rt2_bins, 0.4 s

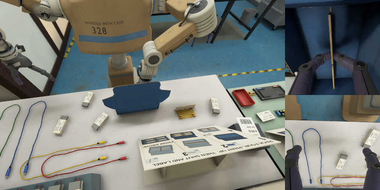R 274 -385 189, 0 0 -100, 0 100 0, 126, tips 0 -74 146, 0 74 147. L 350 97 35, 2 -17 -98, 100 0 2, 0, tips 0 6 145, 0 -7 146. Base. Camera 738 47 659, -55 9 -83, 15 99 1

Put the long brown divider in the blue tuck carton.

0 128 128 128 128 128 128 0 128 128 128 128 128 128 128 128 128 128 128 128 246 128 148 137 128 101 143 128 128 128
